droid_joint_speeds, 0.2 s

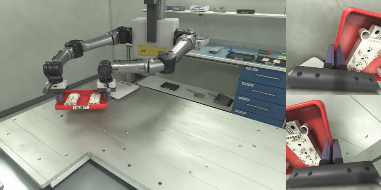R joints 80 41 -82 63 82 -88 -1, 655 -366 70, 0 -1 -100, 38 -93 1, 4. L joints 80 -7 -86 60 79 -89 89, 560 -128 65, 0 -1 -100, 38 -93 1, 4. Torso joints 379. Base. Camera 1424 341 576, -85 -26 -46, -29 96 0

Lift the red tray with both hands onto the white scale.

[-0.02, 0.08, 0.01, 0.19, 0.00, -0.01, 0.11, 1.00, -0.02, 0.08, 0.00, 0.20, -0.01, -0.02, 0.12, 1.00, 0.000, 0.000, 0.000, 0.00]
